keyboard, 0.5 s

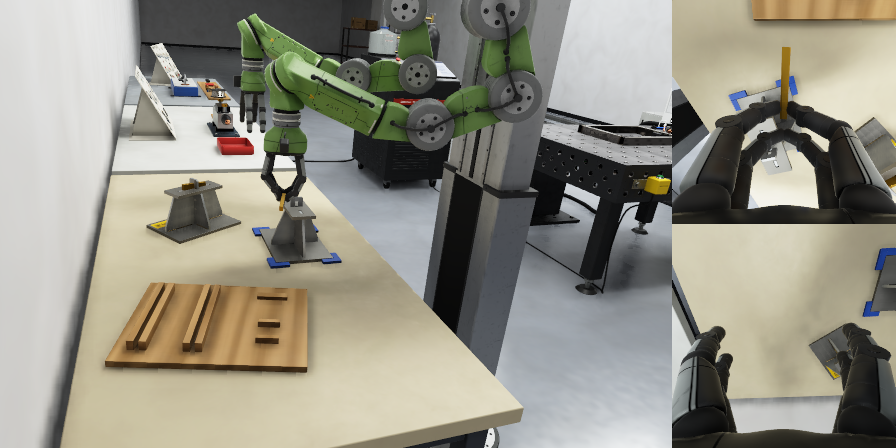R -224 303 1515, 0 100 0, 30 0 -95, 126, tips 18 -74 147, 18 74 147, -18 74 147, -18 -74 147. L -88 367 1088, 1 100 -3, -100 1 -3, 1, tips 18 8 146, 18 -9 146, -18 -4 145, -18 5 145. Base. Camera 539, 3 37 93, 100 -8 0

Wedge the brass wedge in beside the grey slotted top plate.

L> a18 f1 w121 q21 j1 x1
